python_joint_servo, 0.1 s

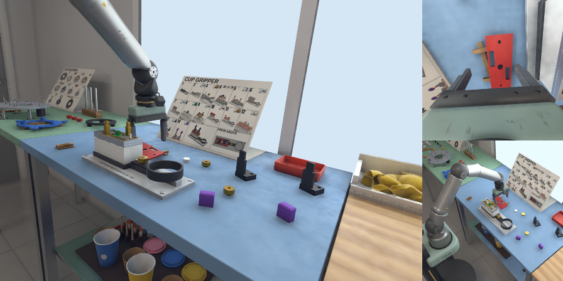R joints 0 34 3 98 -4 44 103, 597 17 39, 8 -1 -100, -99 14 -9, 100. Torso joints 475. Base. Camera 116 -573 246, 79 56 -25, 59 -80 8
arm.servo_j([0.005, 0.589, 0.056, 1.702, -0.066, 0.768, 1.800])
arm.gripper.move(0.100)
torso.move(0.475)
base.move(0.000, 0.000, 0.000)

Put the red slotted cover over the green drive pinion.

arm.servo_j([0.002, 0.616, 0.052, 1.711, -0.066, 0.732, 1.801])
